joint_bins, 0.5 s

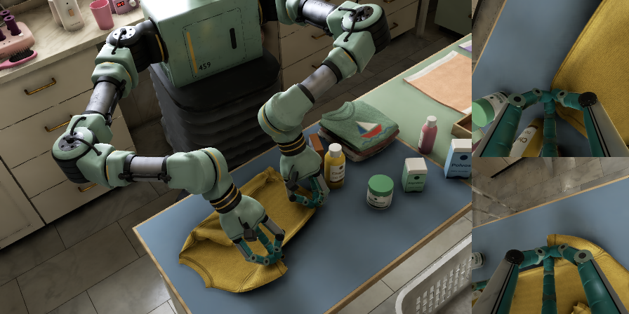R joints 85 38 -84 91 -125 72 -20, 654 -145 895, 47 32 -83, -44 -73 -53, 0, tips 0 -8 144, 7 2 144, -8 2 143. L joints 100 10 -108 95 -132 95 -40, 556 19 860, 35 13 -93, -12 -98 -18, 0, tips 0 10 144, 4 -3 141, -6 -5 142. Torso joints 275. Base. Camera 1143 -354 1704, -68 23 -70, 43 89 -12

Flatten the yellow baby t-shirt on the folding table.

111 155 141 174 97 103 162 67 128 128 128 128 128 128 128 128 128 136 119 115 151 101 140 158 56 128 128 128 128 128 128 128 128 128 128 128 128 128
